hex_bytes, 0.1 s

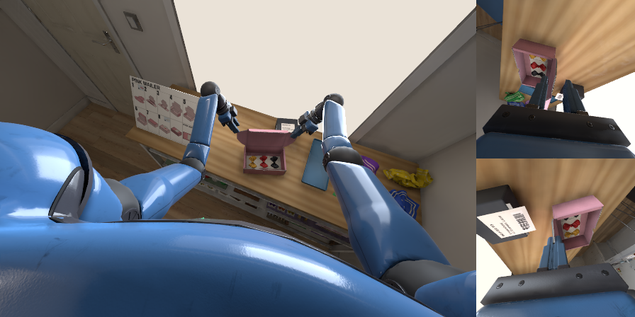R 277 710 507, -47 88 -8, -5 -11 -99, 2. L -10 674 526, 44 90 -8, 3 7 100, 32. Camera 874, 0 88 47, 100 0 0

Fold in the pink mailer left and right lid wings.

800800800800800800FFF80B7F98568138017E9A0D
